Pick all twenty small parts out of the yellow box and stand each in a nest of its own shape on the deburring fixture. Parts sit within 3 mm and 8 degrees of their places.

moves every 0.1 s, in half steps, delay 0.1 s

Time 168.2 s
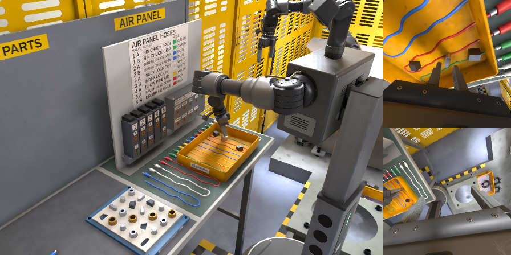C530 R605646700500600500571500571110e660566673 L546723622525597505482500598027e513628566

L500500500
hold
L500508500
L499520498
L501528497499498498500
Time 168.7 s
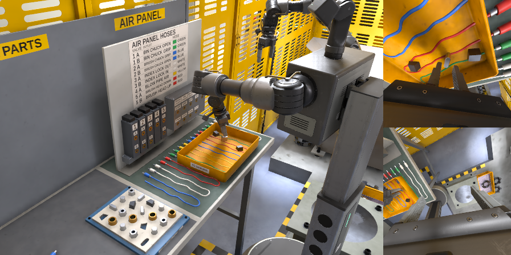C530 R605646700500600500571500571110e660566673 L546723622525597505482500598027e513628566

L501528497
L500520500
L500510500
hold
hold
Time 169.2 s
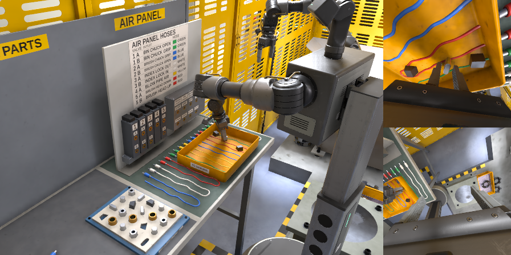C530 R605646700500600500571500571110e660566673 L546729622526596505481500598027e514632566

L500500500500500500473
hold
hold
hold
hold
hold
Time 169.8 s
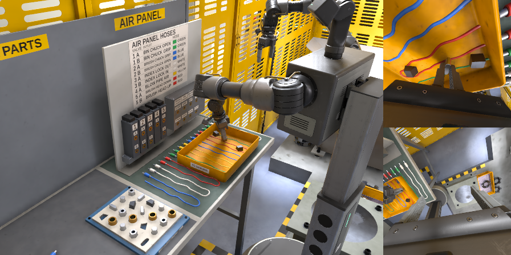C530 R605646700500600500571500571110e660566673 L546729622526596505481500598012e514632566

L499492498
L499480498
L491464482501498502500
L478454453500496500500
L463452422500494500500
L453460403500490500500e424468415
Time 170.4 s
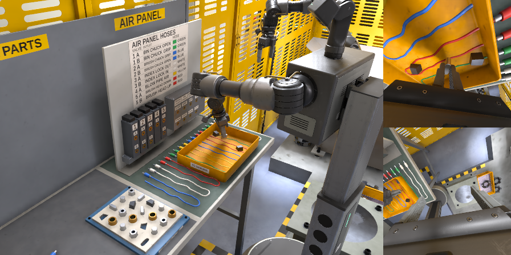C530 R605646701500600500571500571110e660566673 L544723619525597505480500598012e509628562

L449470394498488501500
L447476390498486501500
L448480392498486501500
L447484390498486501500
L447486390499486498500
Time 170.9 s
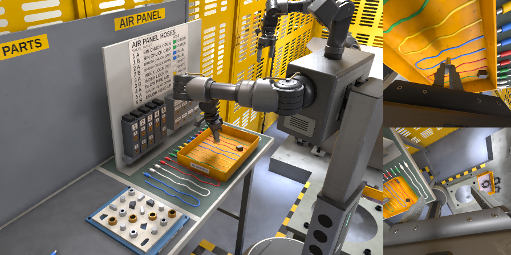C530 R605646700500600500571500571110e660566673 L532716594523597508470500595012e492622538

L447488388500486500500e464486378
L447490388500486500500e473482382
L447492390498486501500
L449494389498484501500
L449494389500484500500
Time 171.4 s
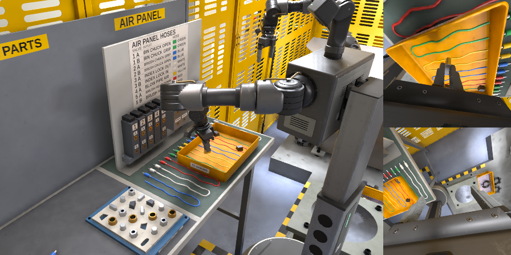C530 R604646700500600500571500571110e660566673 L519713568522597511459500591012e484619509

L447496390500486500500
L447496388500486500500
L447498390498486501500e521486381
L447498390500486500500e527484385
L448498392500486500500
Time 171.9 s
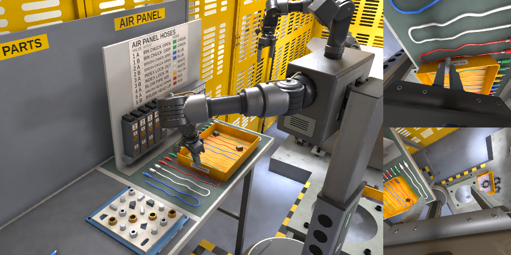C530 R604645700500600500571500571110e660566673 L504712538520597513446500584012e487616472

L447498390500486500500
L447498390500486500500
L447500390500486500500
L447500390500484500500
L447500390498484501500
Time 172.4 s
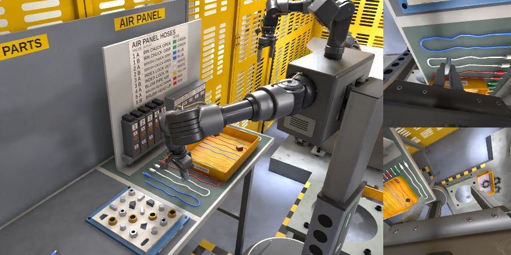C530 R605646700500600500571500571110e660566673 L493712514519597516438499578012e495615452

L447500390498486501500
L448500392500486500500
L447500390500486500500
L445500389500486500500
L447500388500486500500
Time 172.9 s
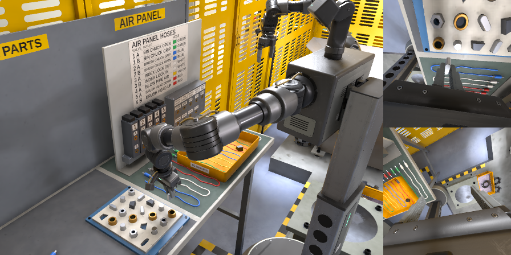C530 R605646700500600500571500571110e660566673 L480712488517597518429499570012e506615437

L447500390499484498500
L448502392500484500500
L446508393500486500500
L452522399500488500500
L459538413500490500500
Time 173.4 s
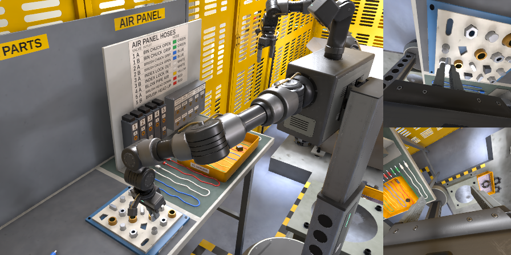C530 R605646700500600500571500571110e660566673 L467713461516596521420500561012e508615434

L468546438498494501500
L483540468
L495528489
L502512499
hold
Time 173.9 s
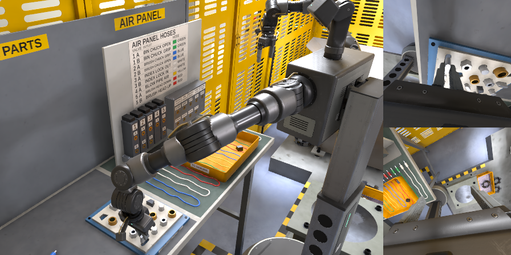C530 R604646700500600500571500571110e660566673 L460722448515597521418500557012e503619440

L501500502
hold
hold
L500506500
L500514500
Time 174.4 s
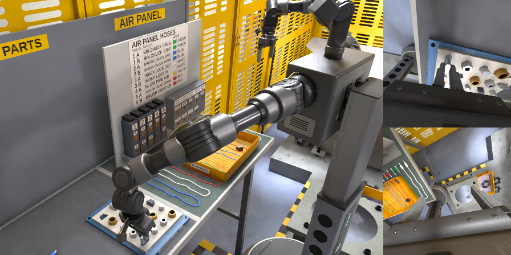C530 R605646700500600500571500571110e660566673 L460722448515597521418500557012e503619440

L500520500
L499520498
L500516500
L500512500500500500510
L500506500500500500508
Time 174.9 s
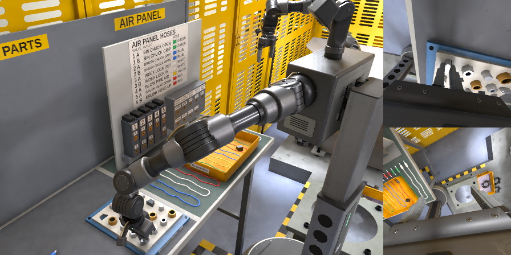C530 R605646700500600500571500571110e660566673 L460726448515597522418500557012e502621442

hold
L502500499
L502498499
L502488499
L503474505500502500500
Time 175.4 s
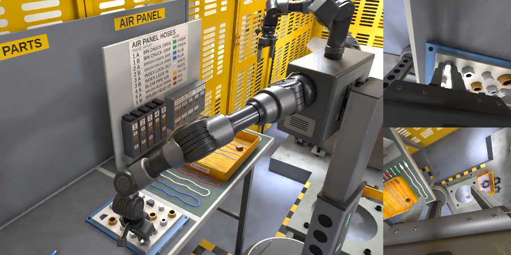C530 R605646700500600500571500571110e660566673 L460727448515597522418500557020e502621443

L518464529499508503500
L537462558499514503500
L553466579497524504500
L560474589495534504521
L562480592495540507500
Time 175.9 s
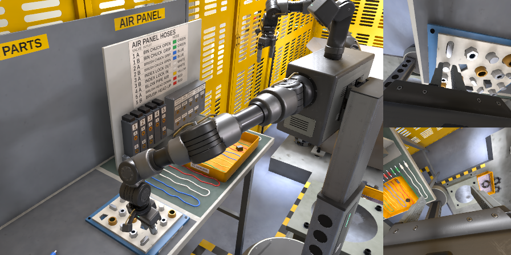C530 R605646700500600500571500571110e659566673 L466720457515597519423499564020e507616436

L562484592494540505500
L561488595495540504500
L562490597496542502500
L563492594496542502500
L563492594495540503500
